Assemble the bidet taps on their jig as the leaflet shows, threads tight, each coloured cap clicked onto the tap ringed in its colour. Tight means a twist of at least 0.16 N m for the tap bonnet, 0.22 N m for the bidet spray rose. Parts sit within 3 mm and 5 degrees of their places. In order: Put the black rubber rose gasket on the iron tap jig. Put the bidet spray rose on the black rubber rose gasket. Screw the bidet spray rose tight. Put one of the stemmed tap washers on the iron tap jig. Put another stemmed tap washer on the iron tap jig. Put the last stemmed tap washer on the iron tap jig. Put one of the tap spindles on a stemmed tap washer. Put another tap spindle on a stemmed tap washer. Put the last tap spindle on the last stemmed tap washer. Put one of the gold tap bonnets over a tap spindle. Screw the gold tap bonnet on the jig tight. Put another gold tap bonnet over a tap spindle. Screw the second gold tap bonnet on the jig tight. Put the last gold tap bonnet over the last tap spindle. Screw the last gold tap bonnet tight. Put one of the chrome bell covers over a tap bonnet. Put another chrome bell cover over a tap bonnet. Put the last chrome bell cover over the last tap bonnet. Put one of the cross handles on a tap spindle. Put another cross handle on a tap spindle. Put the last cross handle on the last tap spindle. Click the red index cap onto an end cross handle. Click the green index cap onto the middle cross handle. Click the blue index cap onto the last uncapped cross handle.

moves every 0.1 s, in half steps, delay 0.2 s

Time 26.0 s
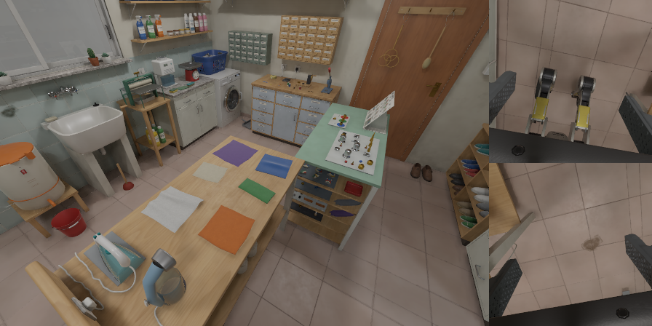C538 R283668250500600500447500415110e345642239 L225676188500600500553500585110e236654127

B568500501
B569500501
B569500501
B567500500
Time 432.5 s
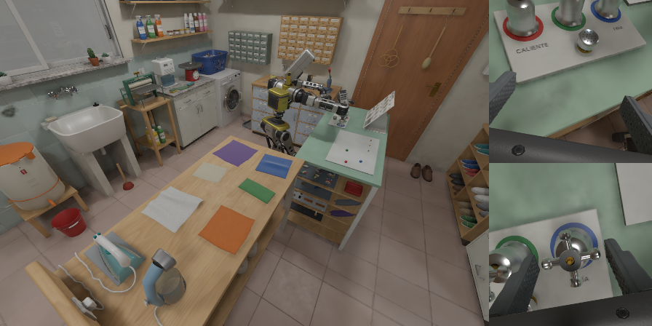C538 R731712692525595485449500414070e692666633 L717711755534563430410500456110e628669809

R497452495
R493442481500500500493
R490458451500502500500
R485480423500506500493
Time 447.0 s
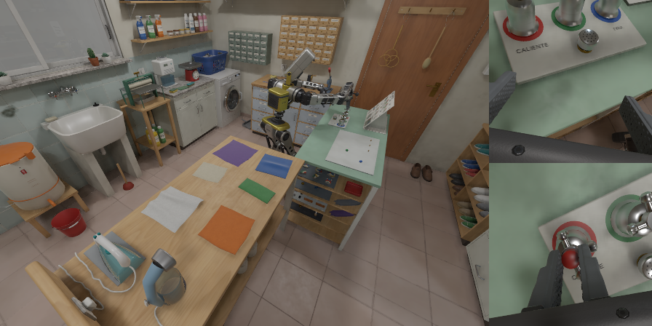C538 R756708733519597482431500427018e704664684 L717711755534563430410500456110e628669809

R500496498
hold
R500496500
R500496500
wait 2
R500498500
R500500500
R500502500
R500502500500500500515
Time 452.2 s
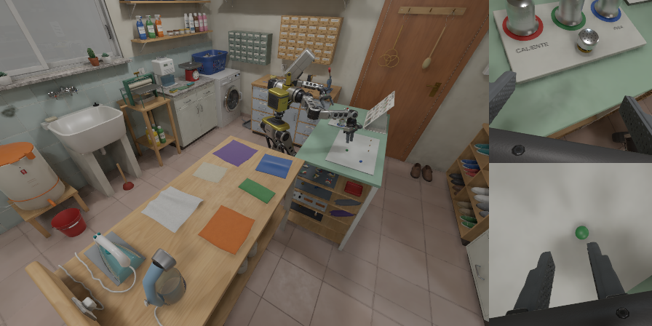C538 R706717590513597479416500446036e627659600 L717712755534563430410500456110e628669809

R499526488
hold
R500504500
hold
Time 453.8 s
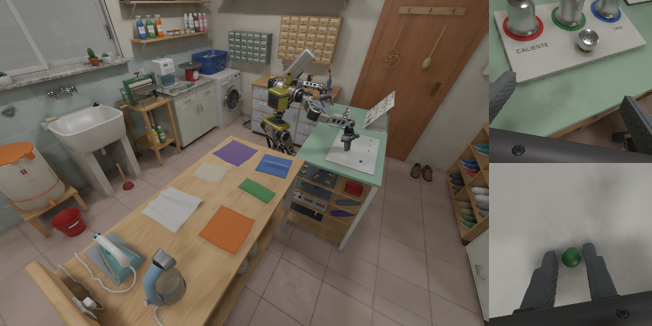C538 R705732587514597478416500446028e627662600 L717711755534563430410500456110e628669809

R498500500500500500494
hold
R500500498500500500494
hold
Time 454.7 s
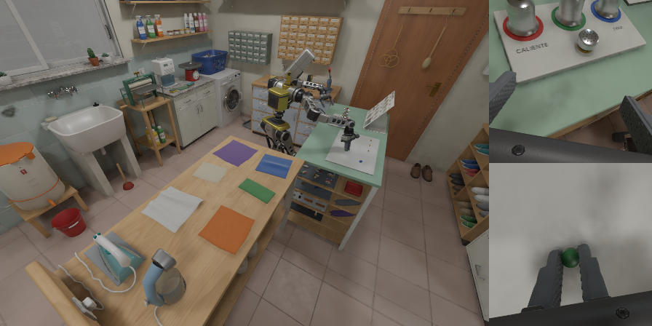C538 R705732586514597478416500446018e627662600 L717711755534563430410500456110e628669809

R498440517
R508444539
R516458564
R522468579
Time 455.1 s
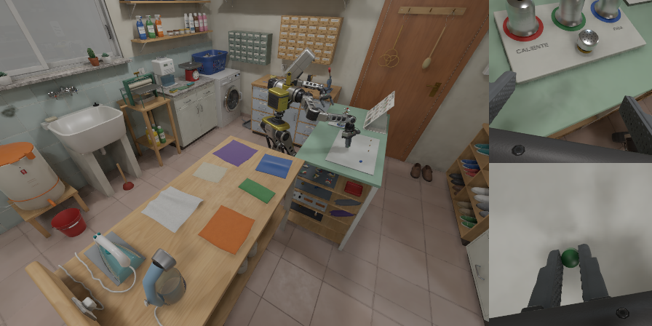C538 R705723589514597478416500446018e625661600 L717711755534563430410500456110e628669809

R525474582e541500500
R527476582e546504501
R529476582e552502503
R527476584e559500506
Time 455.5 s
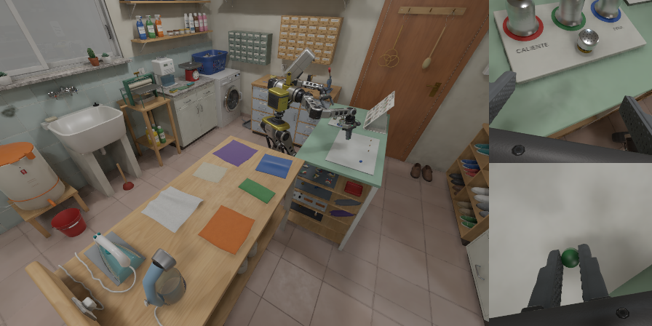C538 R710714607514597478416500446018e634659600 L717711755534563430410500456110e628669809

R528478588e566502510
R528480586
R523482585
R523478583
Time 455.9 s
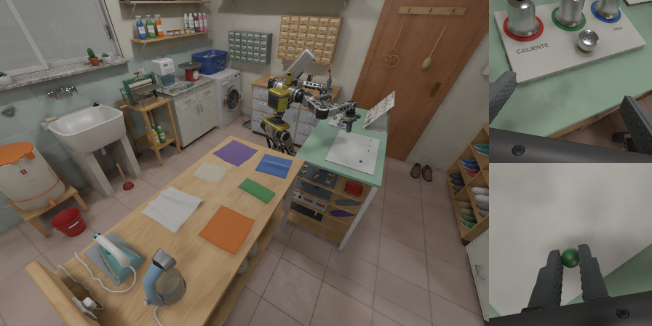C538 R716709625514597478416500446018e647659602 L717711755534563430410500456110e628669809

R522474581
R525474582
R527474582
R527476582
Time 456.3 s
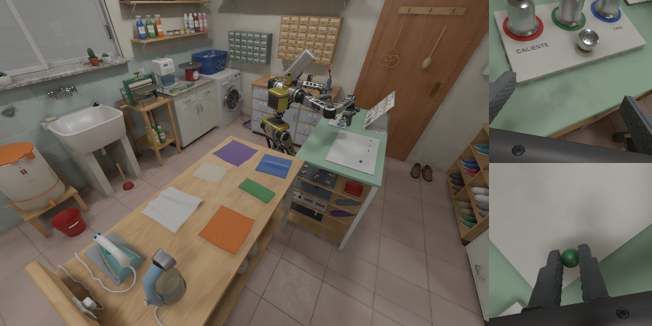C538 R720704641514597478416500446018e659660606 L717711755534563430410500456110e628669809

R527478584
R528486586
R528492586500500500500e566500560
R529498583e564498565
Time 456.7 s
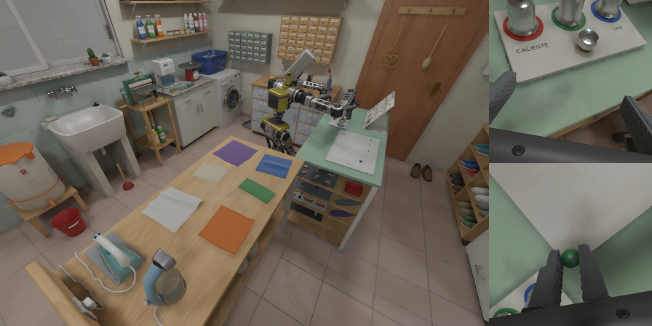C538 R727699662514597478416500446018e680661619 L717711755534563430410500456110e628669809

R529500583e556498566 Le502498500
R528502586
R526498588
R526500588
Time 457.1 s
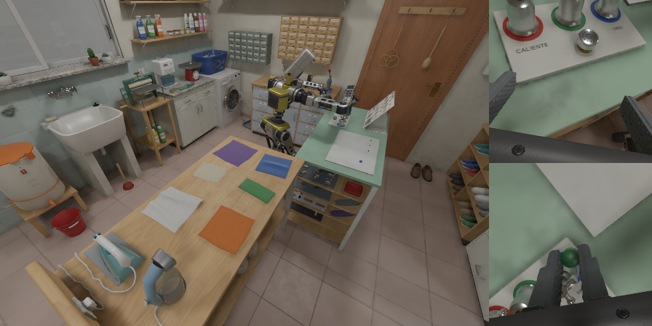C538 R733698681513597478416499446018e693661634 L717712755534563430410500456110e628669809

R526502586e535484576 Le500500500
R526502580e529470573
R524498572e521474567 Le500506500
R518506557
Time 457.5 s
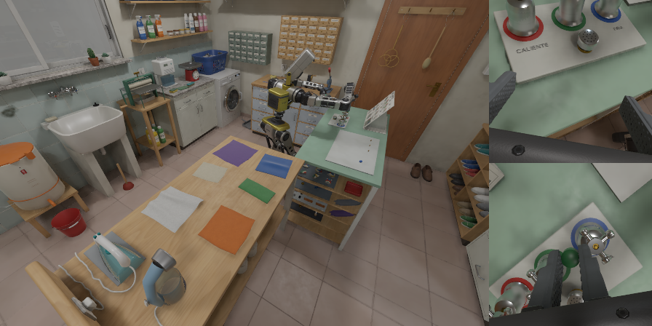C538 R739698700513597478416499446018e701658650 L717711755534563430410500456110e628669809

R515512542
R508522525
R503528512
R503528503
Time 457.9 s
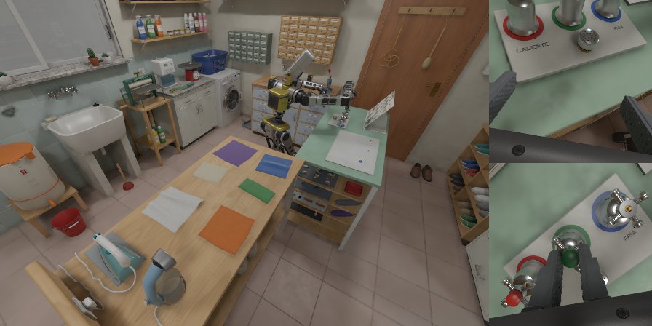C538 R743699711514597478416500446018e703657659 L717711755534563430410500456110e628670809

R502520501
R500512500
hold
hold
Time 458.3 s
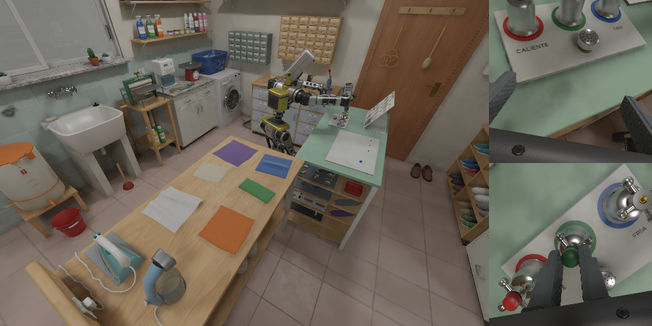C538 R743705712514597478416500446018e703659660 L717711755534563430410500456110e628669809

hold
R500502500
R500504502
R500506502
R498506500
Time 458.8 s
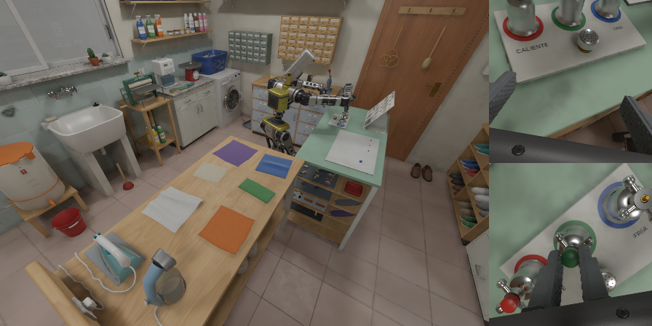C538 R743706712514597478416500446018e703659660 L717711755534563430410500456110e628669809

R498504500
R500504500
hold
hold
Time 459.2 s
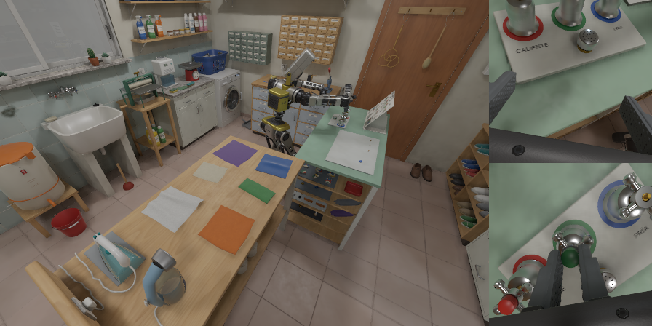C538 R743707713514597478416500446018e703660660 L717711755534563430410500456110e628669809

hold
R500502500500500500490
R500506500
R500506500
R500506498
R498506499
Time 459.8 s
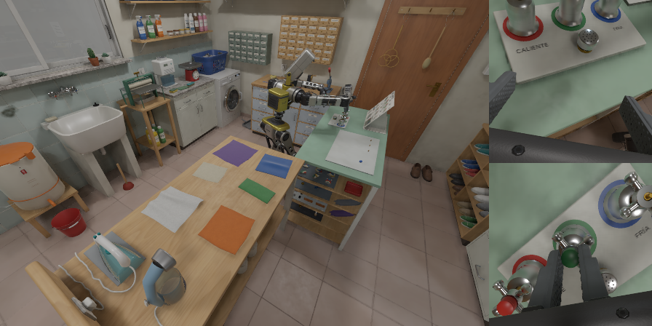C538 R743708713514597478416500446018e703660660 L717711755534563430410500456110e628669809

R498508500
R500508500
R500510500
R500512500
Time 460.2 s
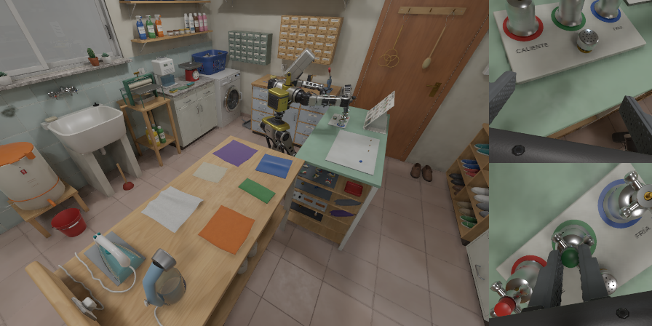C538 R743708713514597478416500446018e703660660 L717711755534563430410500456110e628669809

R500514500
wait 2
R500510498
R500506498
R500504500
R500500500
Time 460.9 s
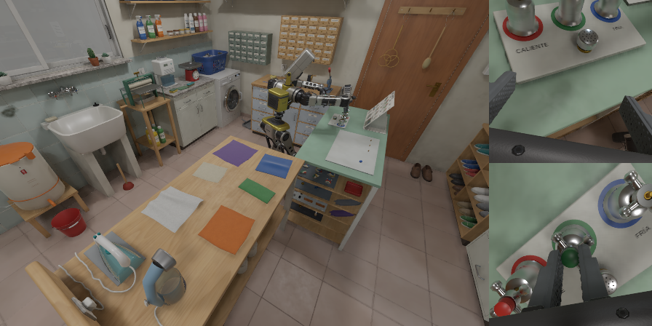C538 R743708713514597478416500446018e703660660 L716711755534563430410500456110e628670809

R500498500
R500496500
R500494500
R500494500
R500494500
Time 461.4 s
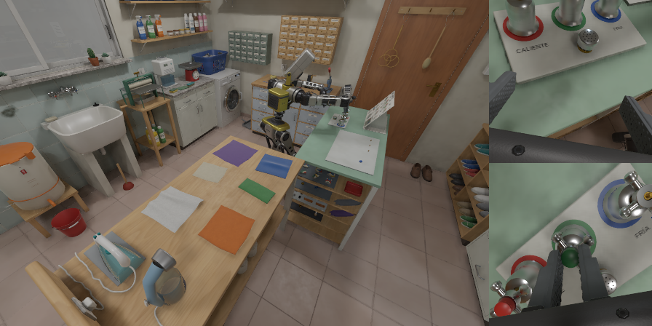C538 R743708713514597478416500446018e703660660 L717711755534563430410500456110e628670809

hold
hold
R500498500
R500500500
hold
R500500500500500500515
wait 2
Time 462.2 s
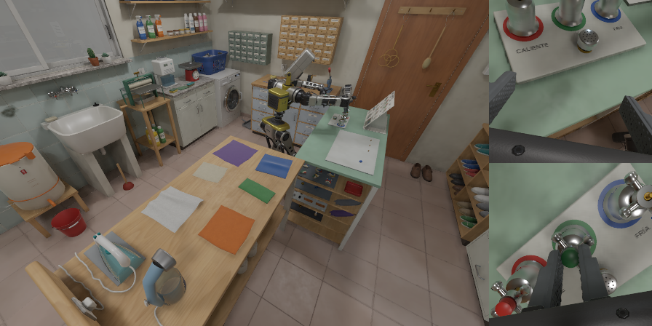C538 R743708712514597478416500446018e703660660 L717711755534563430410500456110e628669809

hold
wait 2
R500490500
R500476498500500500504
R499458488
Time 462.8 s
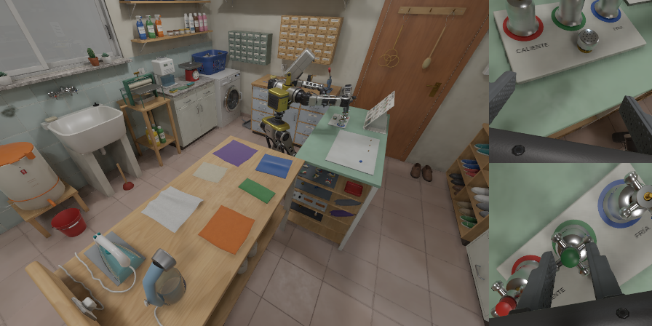C538 R743708712514597478416500446033e703660660 L717711755534563430410500456110e628669809

R495450472
R485468448500502500500
R476490428
R473500416500502500500
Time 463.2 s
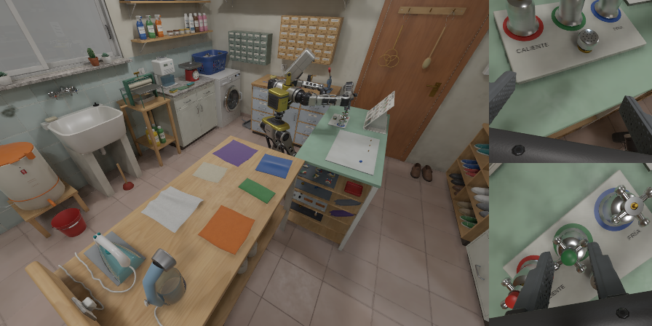C538 R742700710514597478416500446037e703657658 L717711755534563430410500456110e628669809

R472502412498504500500
R474500414
R474498414500502502500
R474498414500502502500
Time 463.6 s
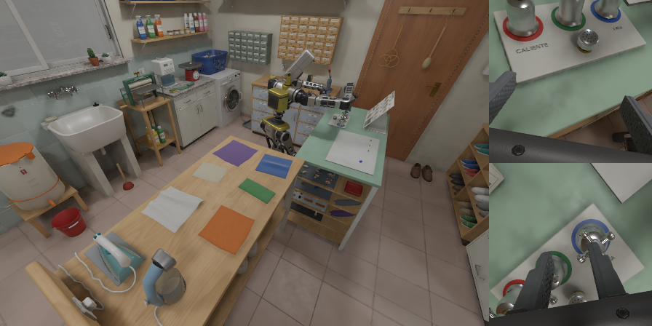C538 R737699692514597478414500448037e697658641 L717711755534563430410500456110e628670809

R474498412
R474498412500504500500
R476500413
R480504412498502500500
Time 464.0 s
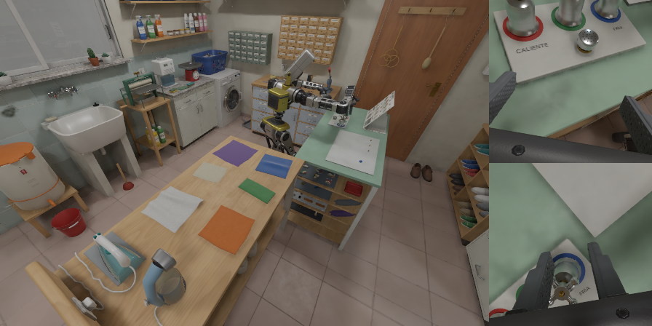C538 R730698670513597478414500449037e683660622 L717711755534563430410500456110e628670809

R486508411498502500500
R488510410
R488512410
R490512410
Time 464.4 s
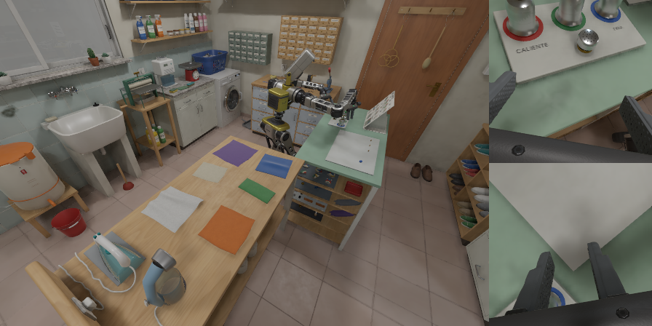C538 R727699654513597477413500451037e673661613 L717711755534563430410500456110e628670809

R492512409498502500500e444510473 Le498500500
R492512411
R491512414500502500500
R490512410
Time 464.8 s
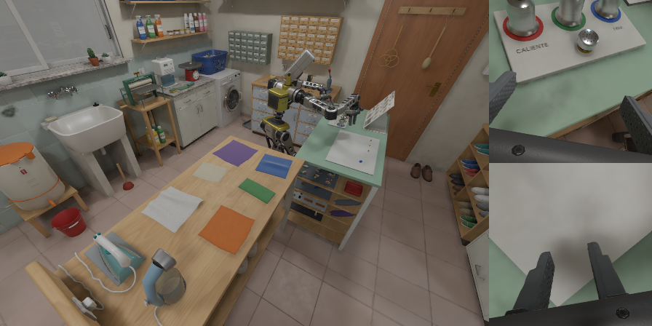C538 R724702631512596477412500452037e657663605 L717711755534563430410500456110e628670809

R491512407500502498500
R491512407e461508491
R491512407e469510493
R492514409498502500500
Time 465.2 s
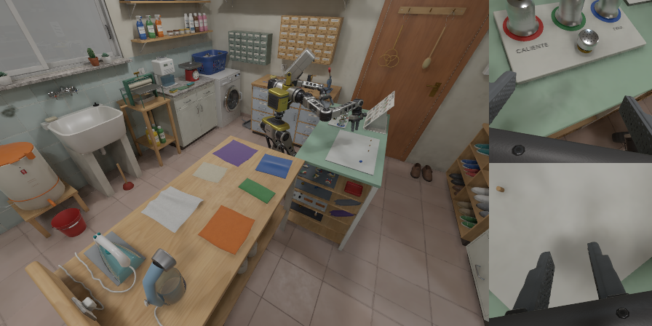C538 R722705611512596477412500453037e646664602 L717711755534563430410500456110e628669809

R492514409
R492510409
R490510410500502498500
R488512410e489506499
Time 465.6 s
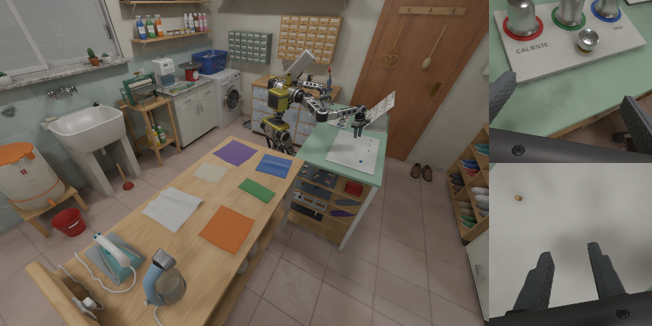C538 R720707593512596476411499454037e643664601 L717711755534563430410500456110e628670809

R488512410e498508500
R490510412e506502500
R493514413498502499500e515502502
R494526419
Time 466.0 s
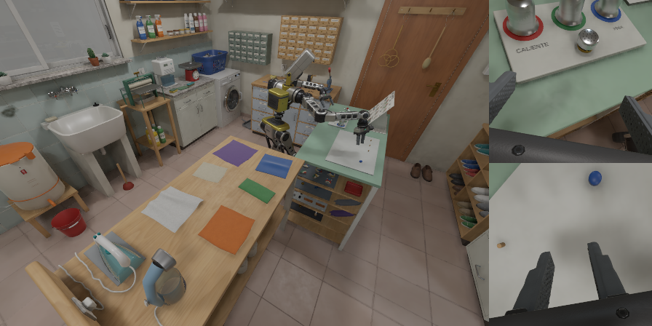C538 R718710571512596477411500454037e641665601 L717711755534563430410500456110e628669809

R497540431
R500550449
R504550468
R503538481
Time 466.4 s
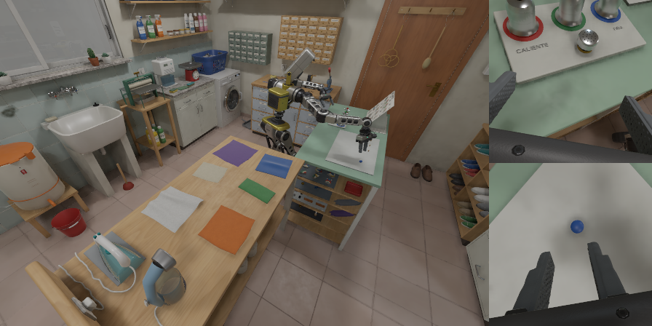C538 R716716556512596476411500455037e645666601 L717711755534563430410500456110e628669809

R501524489
R501512496
hold
hold
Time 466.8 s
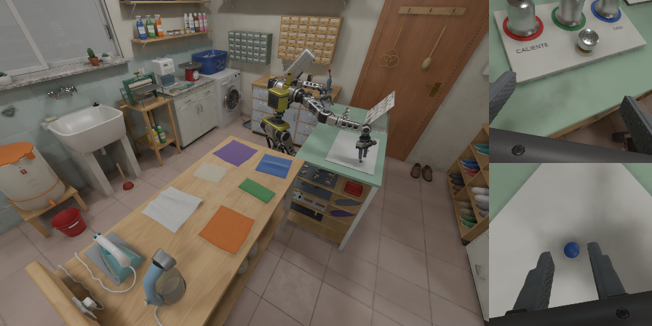C538 R717725550513596475411500455037e649667602 L717711755534563430410500456110e628669809

hold
R500508500500500500497
R500518500500500500504
R502524500
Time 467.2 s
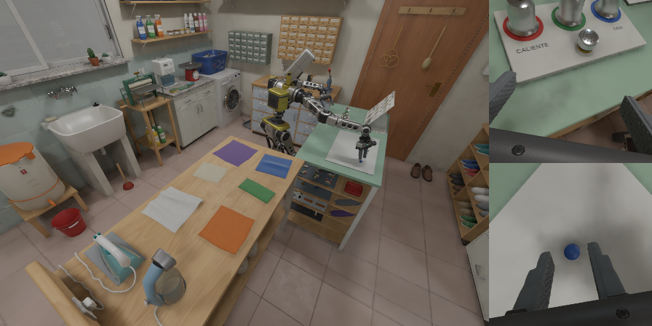C538 R717725550513596475411500455034e649668602 L717711755534563430410500456110e628669809

R502524500500500500497
R502522500
R502518500
hold
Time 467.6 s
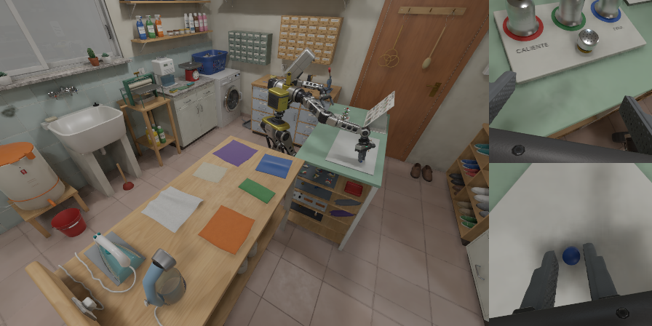C538 R717730550513596475411500455028e650669603 L717711755534563430410500456110e628669809

R500502500
hold
R500500500500500500494
hold
R500500500500500500494
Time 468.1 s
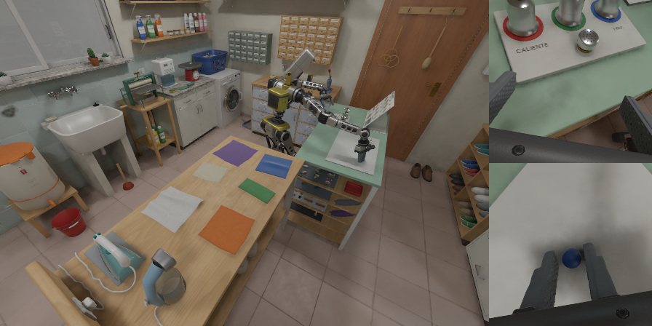C538 R717732550513596475411500455028e650669603 L717711755534563430410500456110e628669809

hold
R500500500500500500494
hold
hold
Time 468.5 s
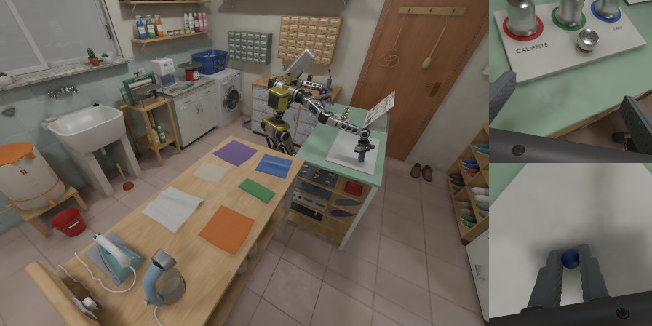C538 R717732550513596475411500455019e650669603 L717711755534563430410500456110e628669809

hold
R499488502
R499474502e491498498
R497456505e487494497
R495444514e482488492
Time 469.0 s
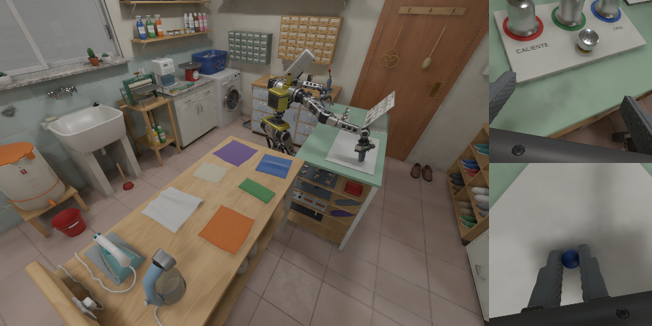C538 R717729551513596475411500455018e649669603 L717711755534563430410500456110e628669809

R496448540e469488491
R500462568
R504474581
R503480586
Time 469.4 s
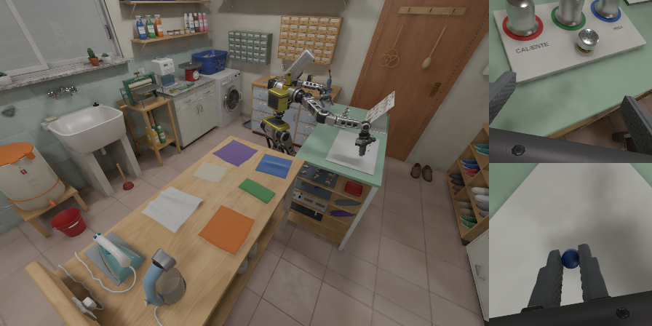C538 R716719557513596475411500455018e645667601 L717711755534563430410500456110e628670809

R504482590
R504482592e489502499
R502482590e494504500
R502482592e504500501
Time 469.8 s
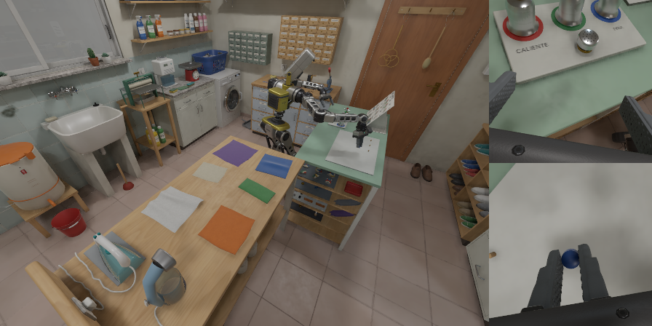C538 R717714578513596475411500455018e639665600 L717711755534563430410500456110e628670809

R503484594e511498501
R503484594e517498502
R502482590e521498503
R503480588e526496504
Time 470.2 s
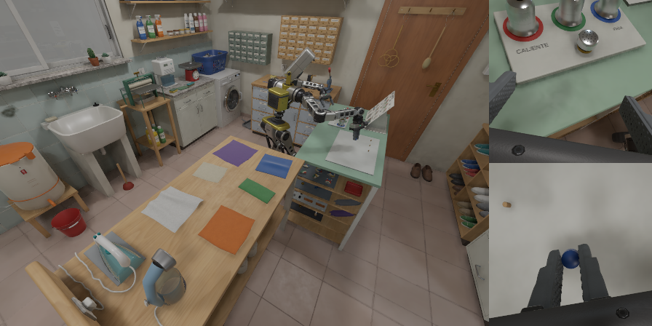C538 R718710598513596475411500455018e640665601 L717712755534563430410500456110e628669809

R504480590e534496506
R504482590e541498508
R504480590
R504480590
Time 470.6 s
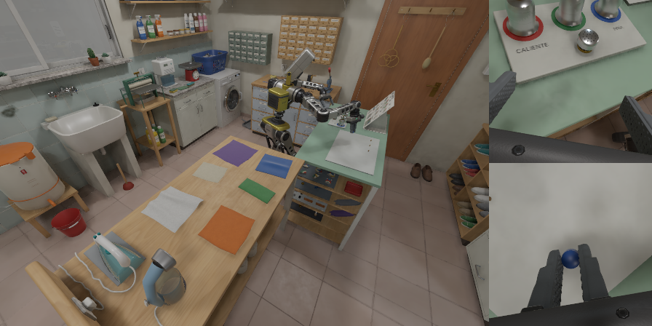C538 R719705618513596475411500455018e647665602 L717712755534563430410500456110e628670809

R504482590
R504484590
R506484589
R508486589
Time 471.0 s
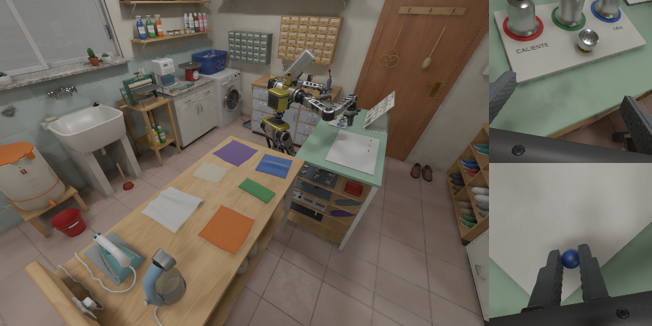C538 R719701638513596475411500455018e659663605 L717711755534563430410500456110e628669809

R512488588
R516490589500502500500
R520496590
R523500591500504500500
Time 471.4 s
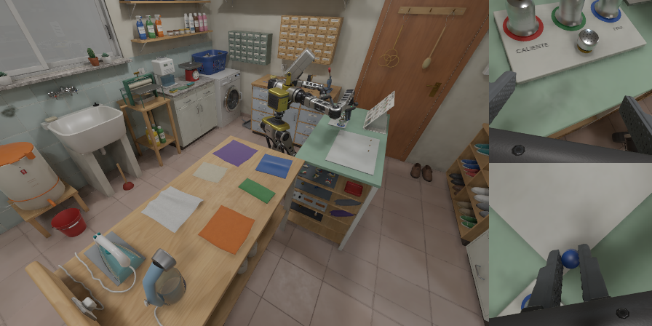C538 R721699655513596475411500455018e670662611 L717711755534563430410500456110e628669809

R524502589e563486563
R521502585500502500500e555484563
R520502582502502500500
R521502577502502500500
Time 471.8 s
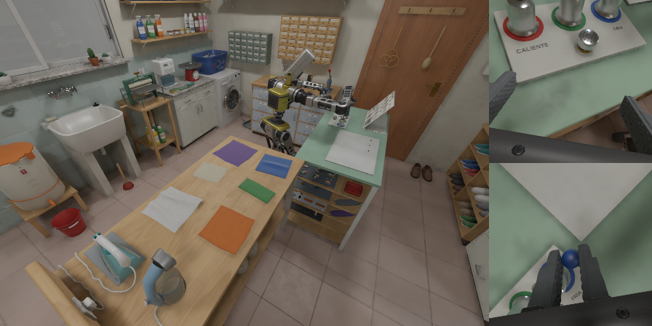C538 R727699677512596474409500458018e688658628 L717711755534563430410500456110e628669809

R517506562500502500500
R513512544500502500500
R506520525
R500526510
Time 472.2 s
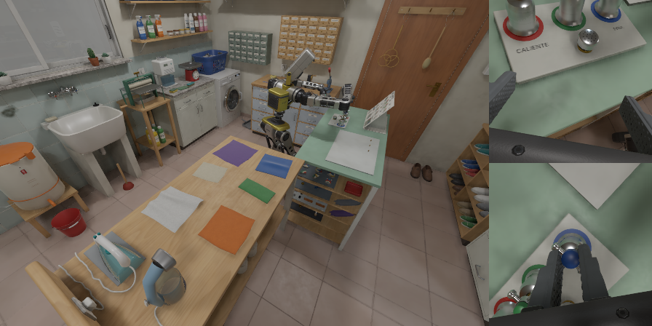C538 R731700690511596474408499460018e696658639 L717711755534563430410500456110e628669809

R499526502
R500522500
R500512498
hold
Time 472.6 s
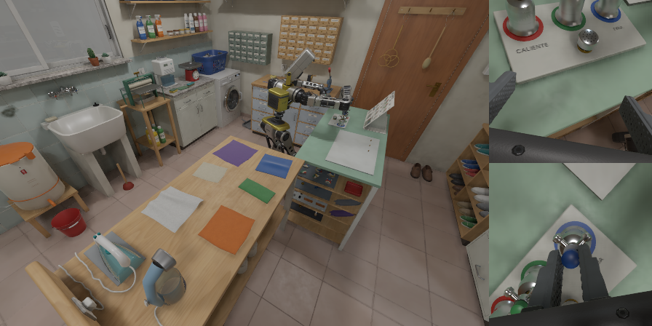C538 R731705692511596474408500460018e696659640 L717711755534563430410500456110e628669809

R500500500
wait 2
R500502502
hold
R500504502
hold
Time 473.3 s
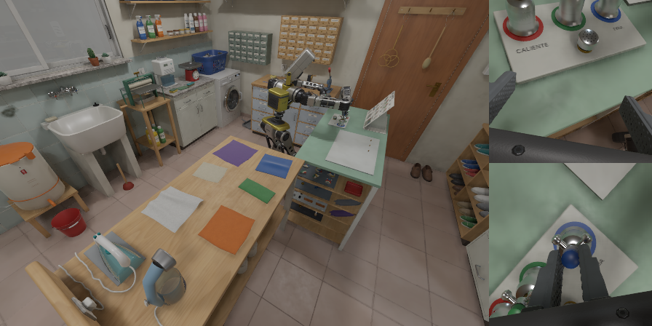C538 R731706692511596474409500460018e696660640 L717711755534563430410500456110e628669809

R500504500
R500506500
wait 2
R500502500
R500500498
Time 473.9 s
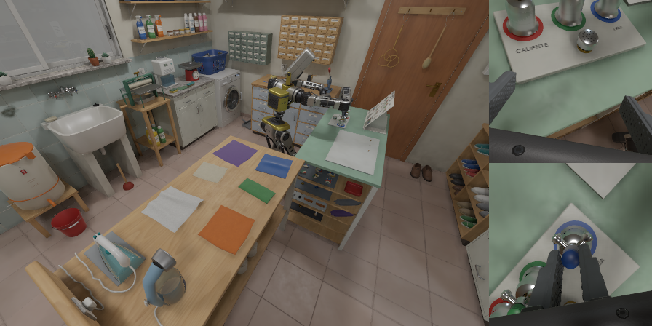C538 R731706692511596474408500460018e697660640 L717711755534563430410500456110e628669809

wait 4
R500502498
R500504498
hold
hold
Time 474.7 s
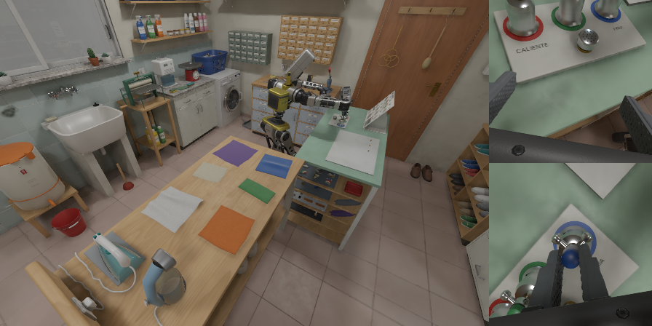C538 R731706692511596474408500460018e696660640 L717711755534563430410500456110e628669809

R500500500
R500498498
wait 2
R500500500
hold
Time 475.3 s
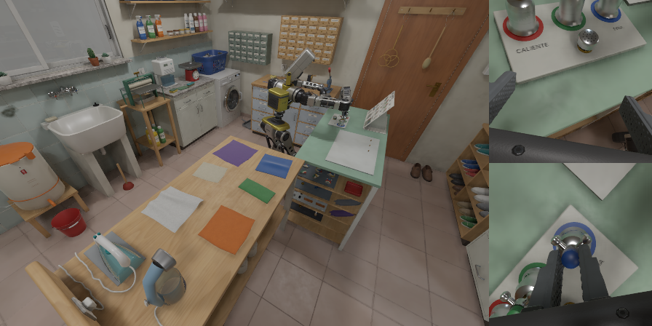C538 R731706692511596474408500460018e696660640 L717711755534563430410500456110e628669809

R500502498
hold
R500504500
hold
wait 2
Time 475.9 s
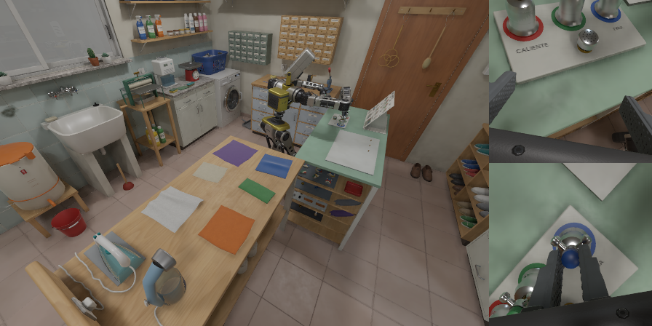C538 R730707691511596474408500460018e696660639 L717711755534563430410500456110e628669809

hold
R500502500500500500490
R500504502
R500506502
R500506502
